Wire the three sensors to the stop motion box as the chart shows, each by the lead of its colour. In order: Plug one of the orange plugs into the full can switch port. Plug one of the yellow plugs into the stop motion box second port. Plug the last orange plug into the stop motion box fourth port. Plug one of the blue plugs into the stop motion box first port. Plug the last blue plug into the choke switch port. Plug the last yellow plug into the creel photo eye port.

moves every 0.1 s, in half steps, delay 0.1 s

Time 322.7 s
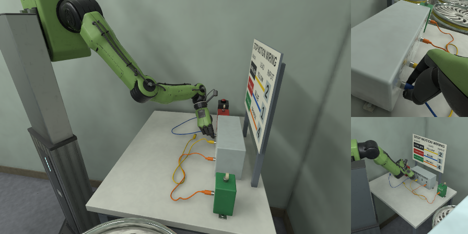C526 R540624448540591505484512402000t514536624i516558625m506545563r489543556e465559433

Rt505513496i503485494
Rt504515495i503483493
Rt504518494i503481492
Rt503514495i502485494
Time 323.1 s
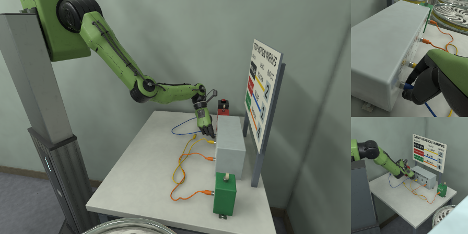C526 R540624448540592505484512402001t515535624i517557625m506545563r489544555e465559433

Rt501505499i500495499
Rt500499500i499501500
R498498500t500497500i499502500
Rt501496500i500503499
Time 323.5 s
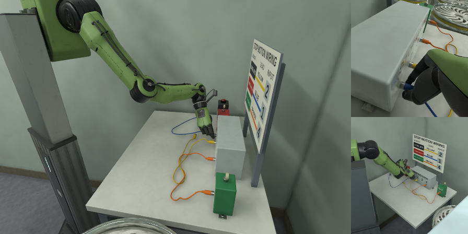C526 R540623448540591505484512402004t514533624i517560626m506545563r489544555e465559433

Rt501496500i500503500
Ri499504500m500499505r500498504
Rt500498500m500499504r500499505
Rm500499507r500499505
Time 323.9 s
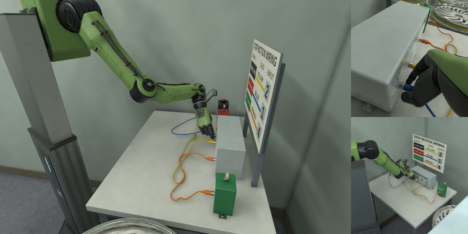C526 R540623448540591505484512402009t515530624i516564626m506544566r489542559e465559433

Rr501499505
Ri499500500m500501504r501499505
R498498502m500500502r500499504
R496498502m500500502
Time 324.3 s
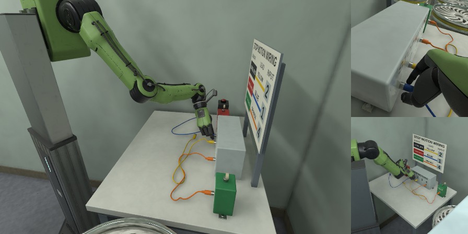C526 R540623448540591505484512402010t515529624i515565626m506544571r490541565e465559433

R494500501m500500502r500499501
R494500501m500500502
Rm500500502
hold
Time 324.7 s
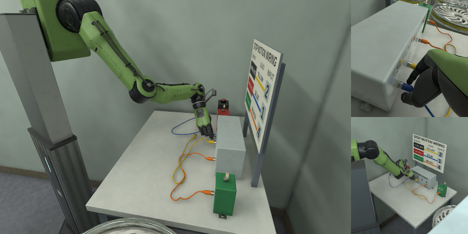C526 R539623448540591505484512402010t515529624i515565626m506543574r490540566e465559432

hold
Rt500504501i500494500
hold
Rt500505500i501493500
Rt500506500i501493500
Rt500506499i500498499
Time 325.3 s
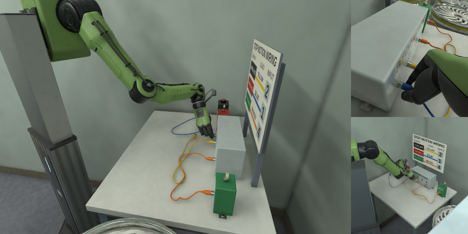C526 R539623448540591505484512402003t515533625i516559626m506543574r490540566e465559432

Ri501494498
Rt501509497i502489496m500500498r500500498
Rt502513495i503484494m500500497r500500497
Rm500500497r500500497
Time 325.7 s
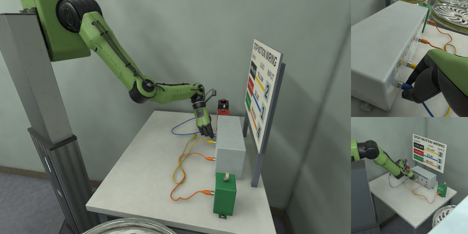C526 R539623448540591505484512402001t515535625i516558626m506544573r490540565e465559432

Rm500500497r500500497
Ri502486495m500500497r500500497
Rm500500497r500500497
hold
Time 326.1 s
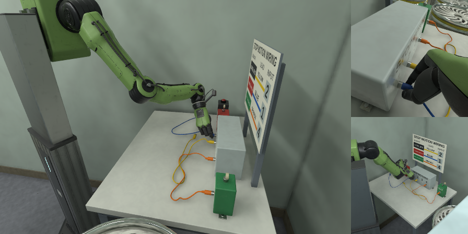C526 R539623448540591505484512402001t515535624i516557626m506544569r490540560e465559432

R498498502t501513496m500500497r500501497
R496498502
Rm500500497
R496498502m500500497r500501499
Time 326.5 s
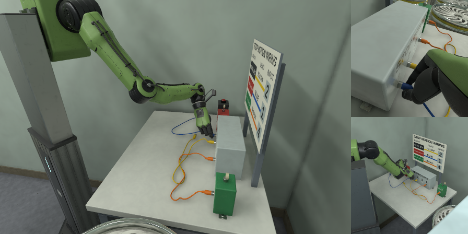C526 R539623448540591505484512402001t515535624i516558626m507544566r490541557e464559432

hold
hold
R496498500m500501499r500501499
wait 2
Rt500507498i501493498
Rt500501500i500499500m500499500
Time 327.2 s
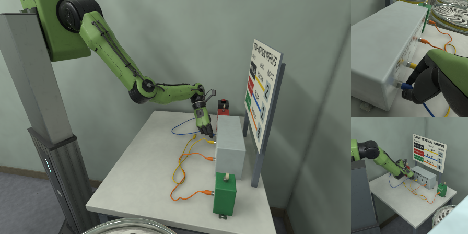C526 R539623448540591505484512402002t516534625i516558626m507545563r490543556e464559432

Rt500499500i500501500
Rt500497500i500502500
Rt500496499i500503499
Rt500493499i499508499m500500502r500499503
Rm500499505r500499505
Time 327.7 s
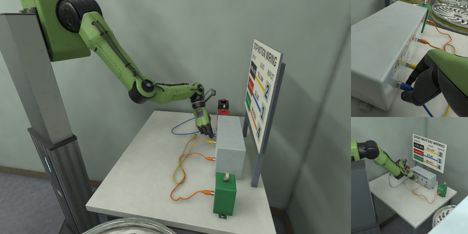C526 R538623448540591505484512402009t516529624i516563625m507544564r490542556e464559432

Rt499497500m500500504r500499505
Rm499500507r500499506
Rr500499505
R498496500m500500505
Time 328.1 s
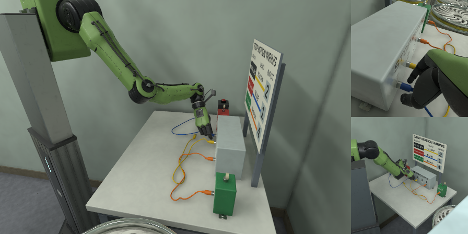C526 R538623448540591505484512402014t515526624i515568625m506543571r490541564e464559432

R498488502498500500500i500499500
R496480502m500500502r500500501
R490474503496500500500
R482474502496500500500
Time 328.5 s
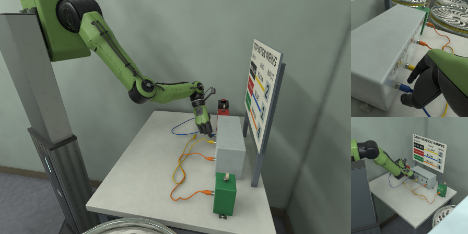C526 R537619448540592503484510402014t515526624i515568625m506543574r490541566e464559431

R476474504496500500500
R472474505496500502500
R472476507496500502500
R480484506
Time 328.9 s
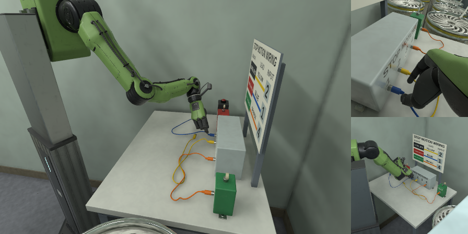C526 R532614449539592501484508402014t515526624i515568625m506543574r490541566e463559428

R490494503
hold
hold
R500498498500494498500
R498496496500486496500
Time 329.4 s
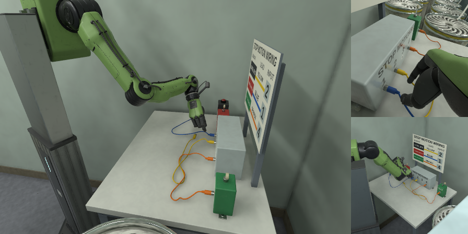C526 R531613449539592501485507401014t515526624i515568625m506543574r490541566e462559427

R495494492500480496500
R495494492500476496500
R495492492500472496500
R495494494500470496500
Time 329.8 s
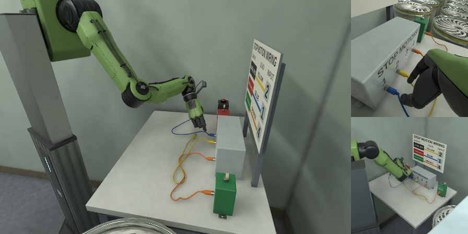C526 R530612448542591507500507400014t515526624i515568625m506543574r490541566e459558419

R493494493498470496500
R493496489498468496500
R495496488496466496500
R495496490496468496500
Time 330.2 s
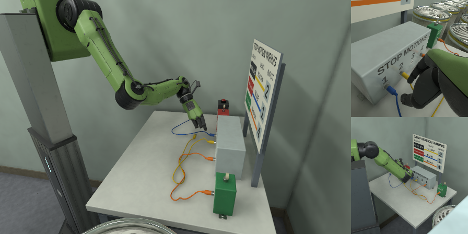C526 R529611446542590514523505403014t515526624i515568625m506543574r490541566e457554408

R497496492496470498500
R497498494496472498500
R496498498496474498500
R496500498498480500500
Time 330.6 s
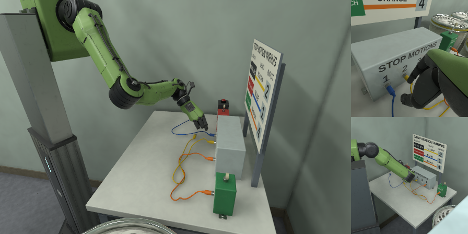C526 R528610445539590520544501410014t515526624i515568625m506543574r490541566e456549400

R496500500498488500500
R498500500500496500500
hold
hold
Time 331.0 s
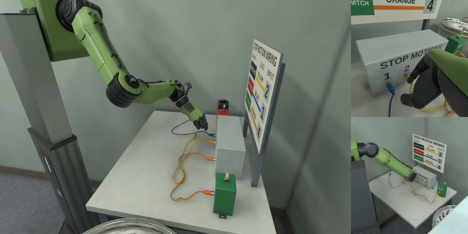C526 R527610445538590523550500414014t515526624i515568625m506543574r490541566e456548399

B500500504
B500500515
B500500532
R500500504 B500500548
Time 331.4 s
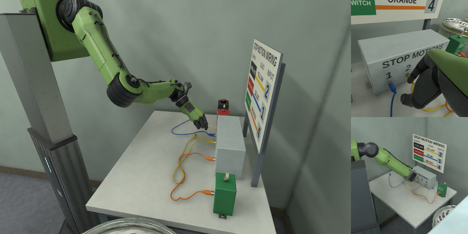C526 R528610449537590524553501415014t515526624i515568625m506543574r490541566e459548402

R501498506 B500500560
B500500568
R500498502 B500500571
B500500569
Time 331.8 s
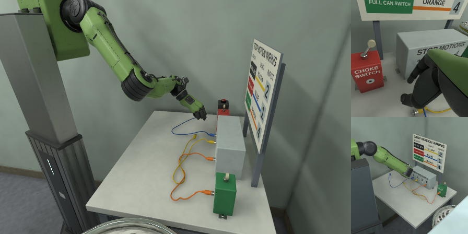C526 R527610478532590530567501426014t515526624i515568625m506543574r490541566e468548420

B500500563
B500500554
B500500540
R500500498 B500500524
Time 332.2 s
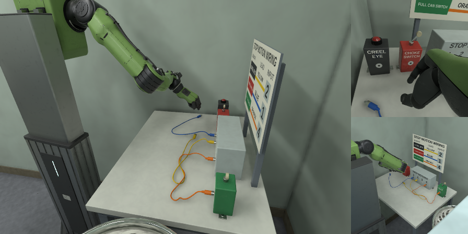C526 R522610505527590535579500438014t515526624i515568625m506543574r490541566e473548436

hold
R500500496
hold
hold
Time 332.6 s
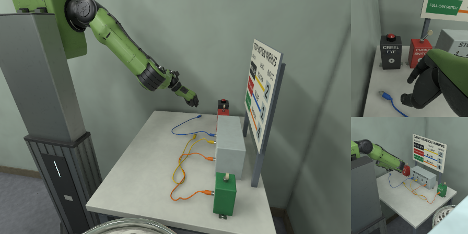C526 R521610509526590536581500441014t515526624i515568625m506543574r490541566e474548438

R500500500
hold
hold
Rt500499500i500501500
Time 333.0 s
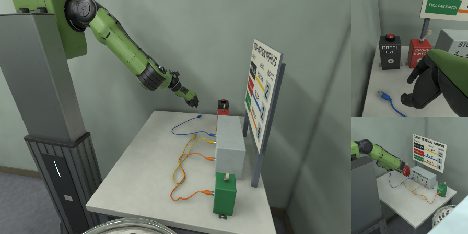C526 R521610509526590536580500441014t515526624i515568625m506543574r490541566e474548438

Rt500493502i499508502
Rt500480502i499521502
Rt500470500i500528500
Rt500471497i501526496
Rt500481497i501516496
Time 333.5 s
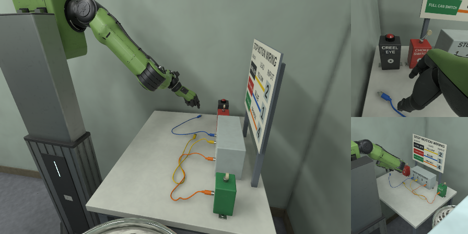C526 R521610509526590536580500441052t515501626i514594627m506543574r490541566e474548438

hold
hold
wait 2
R500500502t500506501i500495500
R505500506t500511501i500489500
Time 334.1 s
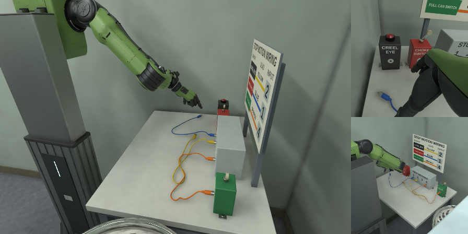C526 R521610509526590536580500441068t515488623i515600625m506543574r490541566e474548438

R507500507t500514501
R507500509500502500500t500512497i500496497
R507500509t500511490i500492486
R509500509t501512483i501489482
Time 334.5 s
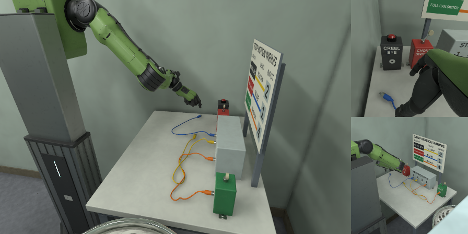C526 R522610510526590536580501440045t515505623i515588624m506543574r490541566e473549440

R509500507t501509486i501490486
R509500507500502500500t501512492i501490495
R509500507t501511497i501491499
R509500507t500501499i501497499
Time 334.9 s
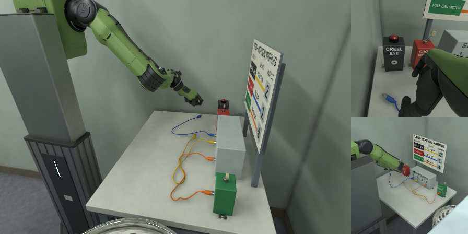C526 R524610512526590535579501439023t516520607i516573608m506543574r490541566e473550442

R509498507t500498500i501498500
R509498507502502500500t500499500i500498500
R507498507t500503500
R507500507500502500500t501505500
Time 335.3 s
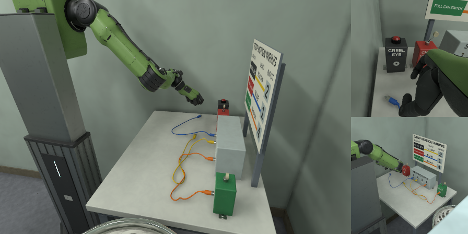C526 R526610514527590536579501439019t517521607i517569608m506543574r490541566e473551444

R507500507t500502499i500498499
R507498509t500501500i500500501
R507498509500502500500i500498500
R509500507i500501500
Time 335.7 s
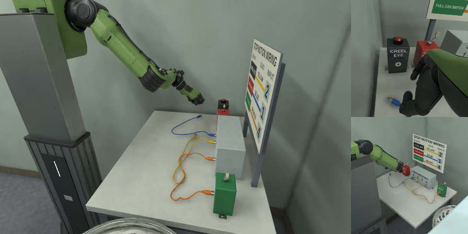C526 R528610515526590535579501438016t517525606i517568608m506543574r490541566e473551446

R509500507t500501500
R507500507i500501500
R507500507
R507500509500502500500
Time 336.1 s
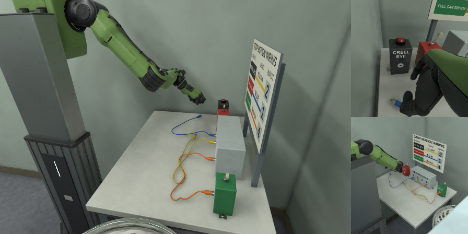C526 R529610517526590535578501437015t517526606i517568608m506543574r490541566e473552448

R507498509
R507498509
R507498509500502500500
R505498510
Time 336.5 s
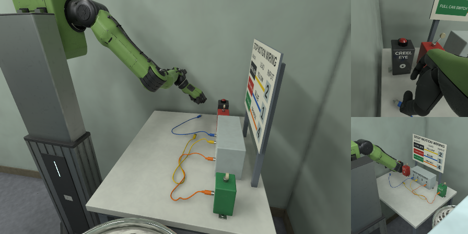C526 R531610519526590535577502437015t517526606i517568608m506543574r490541566e473553451

R503498506500500500500
hold
hold
R500500500
R500508500e500508500
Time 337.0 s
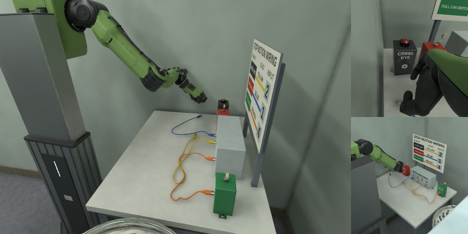C526 R531610520526590535577502436015t517526606i517568608m506543574r490541566e473553452

R500522500e500524500
R500538500e500538500
R500550502e498546502
R500560502e496550502
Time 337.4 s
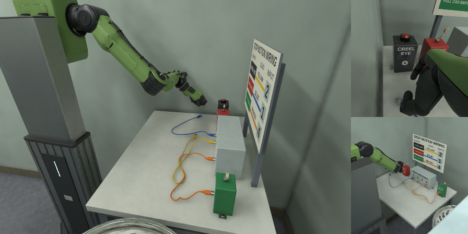C526 R532617520526590535577502436015t517526606i517568608m506543574r490541566e473560452

R498556502e496550502
R498548500e498546500
R498544500e500546500
R500546500e500546500
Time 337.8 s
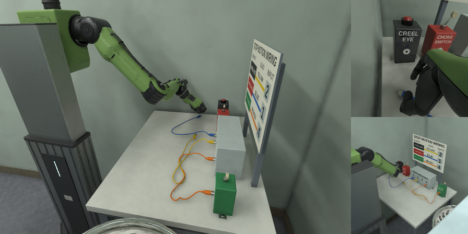C526 R532628520526590535577503437015t517526606i517568608m506543574r490541566e473570452

R500544502e500544500
R500532502e504540500
R498516502
R498504500
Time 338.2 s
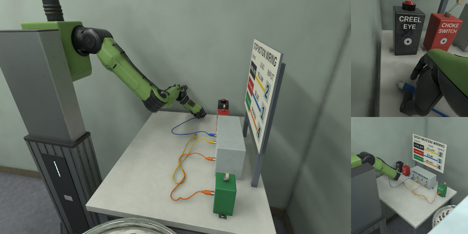C526 R532635520526590535577502436015t517526606i517568608m506543574r490541566e473578452

hold
hold
hold
hold
R500502500
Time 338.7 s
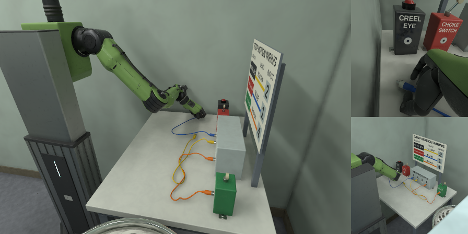C526 R532635520526590535577502436015t517526606i517568608m506543574r490541566e473578452

R500502500
R500504500e500506500
R500506500
R500508500e500510500
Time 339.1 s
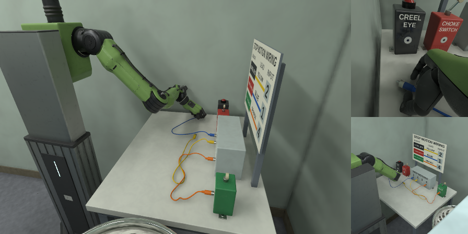C526 R532636520526590535577502436015t517526606i517568608m506543574r490541566e473579452

R500508500
R498508500e500510500
R498508500
R500506500
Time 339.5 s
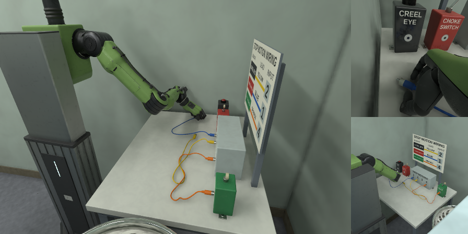C526 R531638520526590535577502437015t517526606i517568608m506543574r490541566e473581452

R500500500
hold
hold
hold
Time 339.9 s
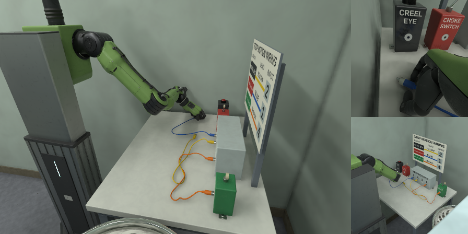C526 R531638520526590535577502437015t517526606i517568608m506543574r490541566e473581452

hold
Rt501505500i501495500
hold
Ri500495500
Rt500502500i500495500
Ri500495500
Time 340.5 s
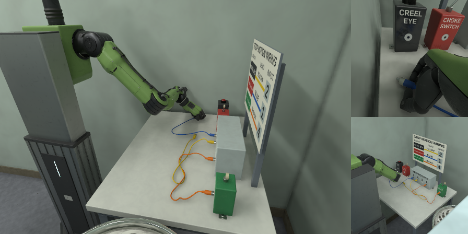C526 R531638520526590535577502436007t518531606i518562608m506543574r490541566e473581452

Rt500502500i501495500
Rt500503500i501495500
Rt500501500i500499500
Rt500502498i500498498m500500499r500500499
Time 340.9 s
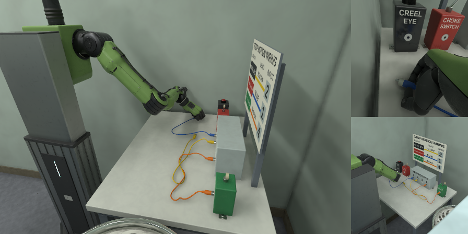C526 R531638520526590535577502436003t518532607i519558608m506543574r490541566e473581452

R500500500t501505497i501495496m500500497r500500497
Rt500507497i501493496
Rt500504498i501495497m500500497r500500497
Rt500503499i501496499m500500497r500500497
